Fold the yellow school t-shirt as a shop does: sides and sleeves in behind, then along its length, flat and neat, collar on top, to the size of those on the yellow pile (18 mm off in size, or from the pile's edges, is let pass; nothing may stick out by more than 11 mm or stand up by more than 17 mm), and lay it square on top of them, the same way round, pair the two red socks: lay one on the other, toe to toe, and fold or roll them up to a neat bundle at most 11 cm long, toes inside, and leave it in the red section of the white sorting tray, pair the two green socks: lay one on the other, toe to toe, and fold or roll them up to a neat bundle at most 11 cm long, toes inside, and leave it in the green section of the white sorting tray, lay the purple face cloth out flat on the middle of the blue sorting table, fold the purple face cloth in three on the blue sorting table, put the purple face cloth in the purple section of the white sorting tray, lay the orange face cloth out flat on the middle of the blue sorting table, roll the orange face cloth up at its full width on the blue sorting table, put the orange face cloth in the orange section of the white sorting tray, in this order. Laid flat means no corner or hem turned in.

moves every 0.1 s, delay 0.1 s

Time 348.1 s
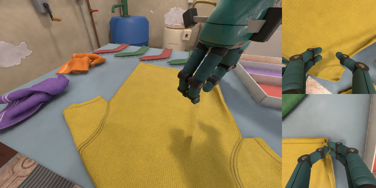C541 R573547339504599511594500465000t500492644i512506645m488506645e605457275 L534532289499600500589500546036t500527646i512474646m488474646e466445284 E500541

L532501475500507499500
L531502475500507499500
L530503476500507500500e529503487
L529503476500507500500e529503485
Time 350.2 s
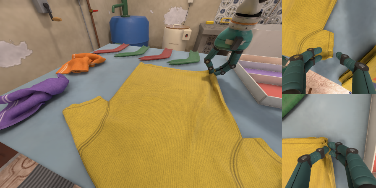C541 R573547339504599511594500465000t500492644i512506645m488506645e605457275 L565542262498600500597502524036t500527646i512474646m488474646e496456267 E500541

L498518501500497501500
L500517500
L499515499
L499511499
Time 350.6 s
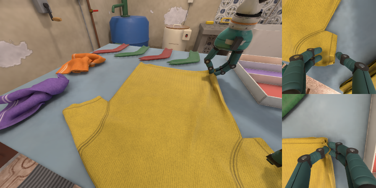C541 R573547339504599511594500465000t500492644i512506645m488506645e605457275 L564549262498600500596502527036t500527646i512474646m488474646e497461267 E500541

L500508500
hold
hold
L500500500
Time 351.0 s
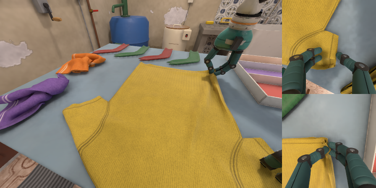C541 R573547339504599511594500465000t500492644i512506645m488506645e605457275 L564551262498600500596502527036t500527646i512474646m488474646e497462266 E500541

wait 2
L500501500
L500502500
L500503500
hold
L500503500
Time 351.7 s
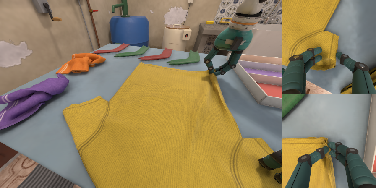C541 R573547339504599511594500465000t500492644i512506645m488506645e605457275 L564552262498600500596502527036t500527645i512474646m488474646e498463266 E500541

hold
Lt500501500
L500503500500500501500
hold
Lm500500501
Lt500499500i500502500m500502500
L499502499t500497500
L497502499t500493498i500505499m500505499
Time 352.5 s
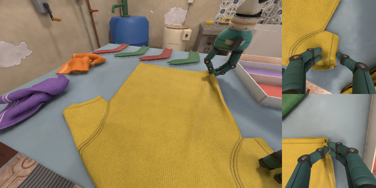C541 R573547339504599511594500465000t500492644i512506645m488506645e605457275 L564552262497600500596503527035t500527645i512474646m488474646e498463266 E500541

L497502499t500490497i500507498m500507498
L497502499t500491498i500507499m500507499
L497501499t500494499
L497501499t500496500i500504500m500504500
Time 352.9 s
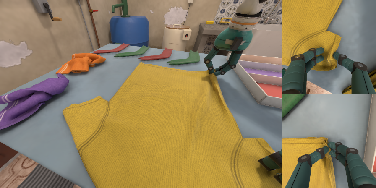C541 R573547339504599511594500465000t500492644i512506645m488506645e605457275 L563552262497600500596503527019t500517643i512481645m488481645e497462267 E500541

L498502500t500496500i500504500m500504500
L497502500i500504500m500504500
L497502499t500497500i500504500m500504500
L497502499t500497500i500503500m500504500
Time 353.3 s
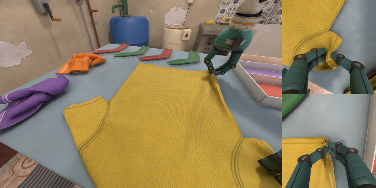C541 R573547339504599511594500465000t500492644i512506645m488506645e605457275 L562552262497600500596503527011t500513643i512485645m488485644e496462267 E500541

L497502500t500496499i500503500m500503500
L497502500i500503500m500503500
L497502499t500497499
L497502499i500502500m500502500
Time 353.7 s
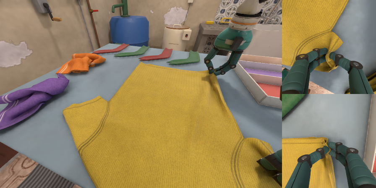C541 R573547339504599511594500465000t500492644i512506645m488506645e605457275 L560552261497600500596503527002t500509642i512490644m488490644e495461268 E500541

L497502500t500497500
L497502500m500501501
Li500501501
Lt500497499m500501501
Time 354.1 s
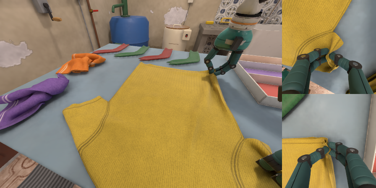C541 R573547339504599511594500465000t500492644i512506645m488506645e605457275 L560552261497600500596503527000t500508643i512492644m488492643e495461269 E500541

Lt500496499i500502500
Lm500501500
Li500502500m500501500
Lt500495498m500502500
hold
L499502500
hold
Li500502500
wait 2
R499497500 L498493500500505500500
R499495500 L496483501500510500500
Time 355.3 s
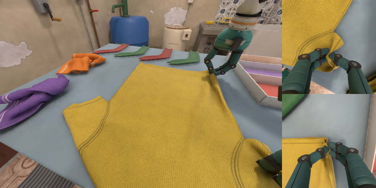C541 R572547339504599511594500465000t500492644i512506645m488506645e605457275 L559552261497600500596503526000t500508643i512493645m488493644e494460269 E500541

R498493501 L494477503500512499500i500503499
R496493501 L492478503499512499500
R495494501 L489480504499512500500m500503499
R495495502 L487480505500512500500
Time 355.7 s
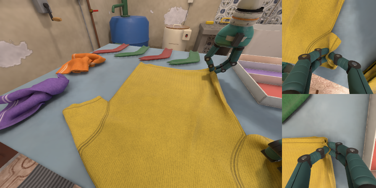C541 R571544340504599511594500465000t500492644i512506645m488506645e604455275 L556543262498600500600502509000t500507643i512493645m488493645e489453273 E500541

R494495503 L486482505500511500500
R493494503501500499500 L484484505500511500500
R492495503 L481486506499512500500
R490497503 L479487508499512500500
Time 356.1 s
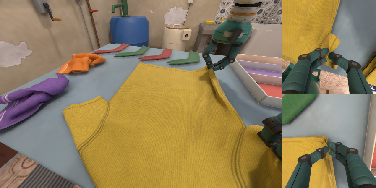C541 R569542341505599512594500465000t500492644i512506645m488506645e602454276 L550535264498600500600502492000t500507643i512493645m488493645e482447277 E500541

R489498503 L477489509500512500500
R489499504 L476491510500512500500
R489499504 L475493509500512500500
R488500503 L474496508499512500500
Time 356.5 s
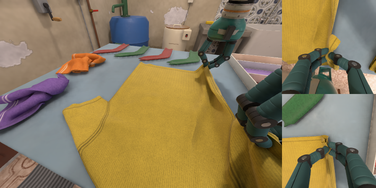C541 R564541342505599512594500465000t500492644i512506645m488506645e599455278 L540531268499600500597501474000t500507643i512493645m488493645e471444282 E500541

R489501503501500500500 L474499508499511500500
R489503504 L475501509500511500500
R490504504 L477502509500512501500
R490503504 L478504508500512501500
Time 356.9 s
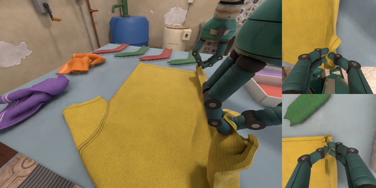C541 R559542344505599513594500465000t500492644i512506645m488506645e596456280 L529530272499600500591501458000t500507643i512493645m488493645e461443285 E500541

R490504503500499500500 L478507507500512500500
R491505504 L478509507500512500500
R492506504 L479511507499511500500
R492506503 L481514506499511500500
